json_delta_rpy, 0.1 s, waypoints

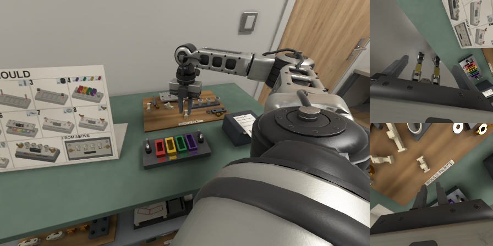R 375 -453 73, -2 5 -100, -94 -35 0, 23. L 435 41 305, 0 0 -100, 0 -100 0, 110. Base. Head -53 40. Camera 91 -68 404, 46 -62 -64, -80 -60 0

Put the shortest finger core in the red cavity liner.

{"right": {"position": {"x": 20.6, "y": -34.8, "z": -3.6}, "rotation": {"roll": -3.0, "pitch": -1.2, "yaw": 13.7}}, "left": {"position": {"x": 0.1, "y": -0.1, "z": -0.1}}, "base": {"forward": 0.1, "left": 0.1, "turn_left": 0.0}, "head": {"pan": 0.3, "tilt": -0.1}}
